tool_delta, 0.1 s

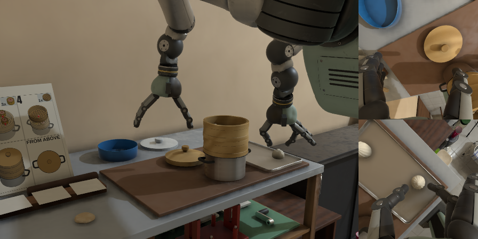R 327 358 1147, 9 94 34, 99 -5 -11, 40, tips 0 -30 145, 23 100 131, 0 28 146, -23 103 129. L -47 284 1088, -9 100 -1, 99 9 13, 126, tips 0 83 140, 23 -81 143, 0 -81 143, -23 -81 143. Base. Camera 432, 0 24 97, 100 -1 0

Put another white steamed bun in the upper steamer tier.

R499500504500500500502t500498500i500502498m500502500r500500500 L500500500t500501500i500500500m500500500r500500500 B500500500
